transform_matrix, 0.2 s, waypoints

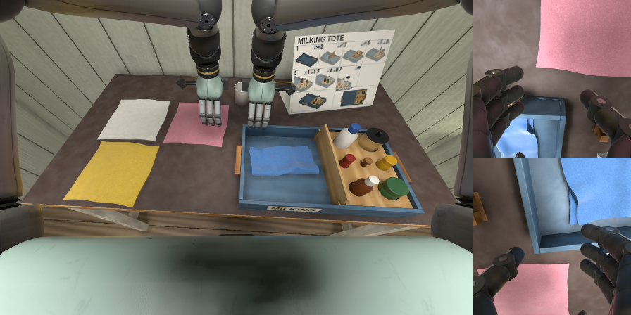R 547 -72 951, -1 0 -100, -100 9 1, 63, tips 0 -41 145, 23 40 147, 0 40 146, -23 40 147. L 561 77 952, -2 1 -100, 100 -8 -2, 63, tips 0 41 145, 23 -39 147, 0 -39 147, -23 -40 147. Base. Head 0 58. Camera 124 0 1367, 53 0 -85, 0 -100 0
right matrix: -0.091 -0.996 -0.010 0.547 -0.996 0.091 0.005 -0.072 -0.004 0.011 -1.000 0.951; gripper: 0.063; thumb: 0.000 -0.041 0.145; index: 0.023 0.040 0.147; middle: 0.000 0.040 0.146; ring: -0.023 0.040 0.147
left matrix: 0.081 0.997 -0.020 0.561 0.997 -0.081 0.005 0.077 0.003 -0.021 -1.000 0.952; gripper: 0.063; thumb: 0.000 0.041 0.145; index: 0.023 -0.039 0.147; middle: 0.000 -0.039 0.147; ring: -0.023 -0.040 0.147
base: 0.000 0.000 0.000
head: -0.001 1.014

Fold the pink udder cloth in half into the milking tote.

right matrix: -0.091 -0.996 -0.011 0.547 -0.996 0.091 0.004 -0.071 -0.003 0.011 -1.000 0.951; gripper: 0.064
left matrix: 0.081 0.997 -0.021 0.562 0.997 -0.081 0.004 0.079 0.003 -0.021 -1.000 0.952; gripper: 0.064; ring: -0.023 -0.039 0.147
base: 0.059 0.095 0.001
